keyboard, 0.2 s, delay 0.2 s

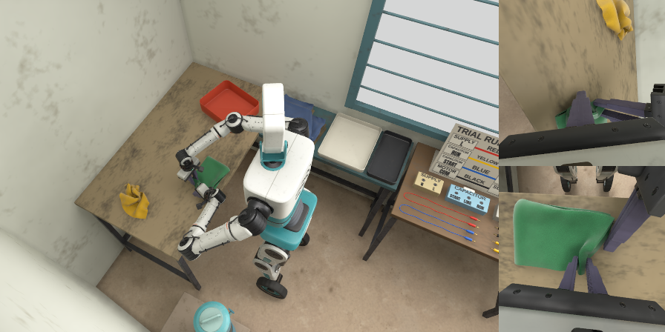R -373 1769 990, 3 100 6, -54 6 -84, 21. L -360 1777 914, -56 71 43, -55 -71 44, 0. Base. Camera 2596, -4 85 52, 100 4 0

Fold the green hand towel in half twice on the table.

R> x5
